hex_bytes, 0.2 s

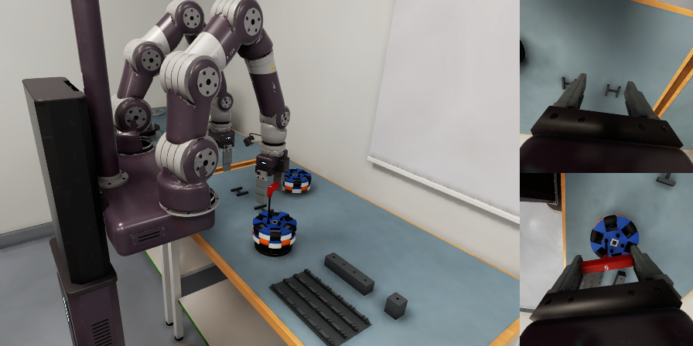R 49 480 942, 0 100 0, 52 0 85, 83. L -115 506 1201, 0 100 0, -57 0 82, 70. Base. Camera 669, 2 41 91, 100 -4 0

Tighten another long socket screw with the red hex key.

80880A77C8018026FF37C7F980180380080080041D800800800
